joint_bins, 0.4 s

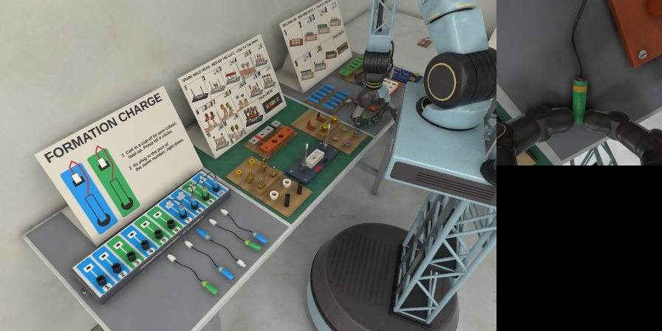R joints 49 45 -2 145 39 -13 49, 244 -301 8, -12 -11 -99, -73 -66 17, 8, tips 0 -17 158, 30 110 169, 0 14 160, -30 100 174. Torso joints 580. Base. Camera 245 956 915, 27 -66 -70, -92 -38 1

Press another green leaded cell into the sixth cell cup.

128 128 128 128 128 128 128 32 128 124 128 128 128 128 128 132 128 128 129 127 128 128 128 128
